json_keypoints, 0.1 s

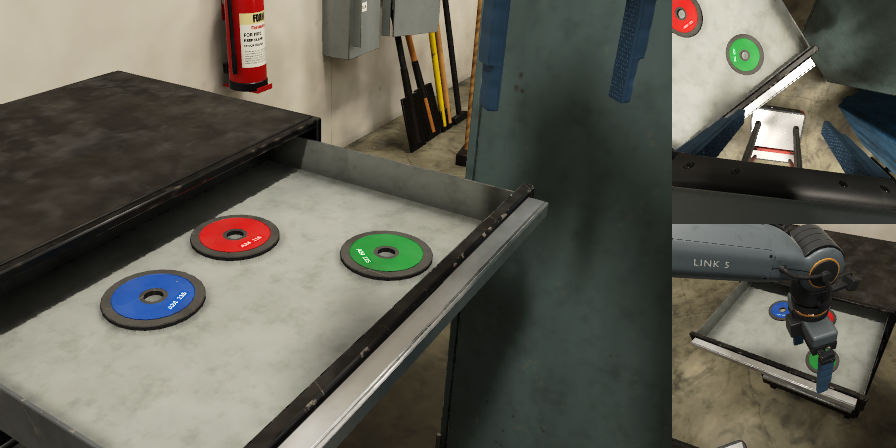R 568 -4 236, 0 0 -100, 0 -100 0, 128. Camera -60 342 450, 87 -17 -47, -19 -98 0
{"arm": {"points": [567.8, -3.5, 356.3, 567.8, 70.5, 236.3, 567.8, -77.5, 236.3]}}

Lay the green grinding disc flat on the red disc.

{}
